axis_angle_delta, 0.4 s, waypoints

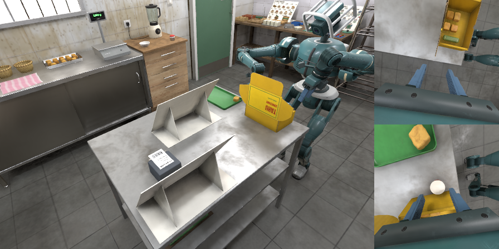R 477 -145 896, 1 -2 -100, -100 3 -1, 61. L 585 211 1097, 2 -24 -97, -100 4 -3, 50. Base. Camera 1543 588 1634, -46 -65 -60, -79 61 -6

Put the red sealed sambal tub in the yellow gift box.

right position: 0.0 0.0 -5.2; rotation: -0.45 0.26 0.85 0.2
left position: 0.0 0.0 0.0
base: 0.0 0.0 0.0
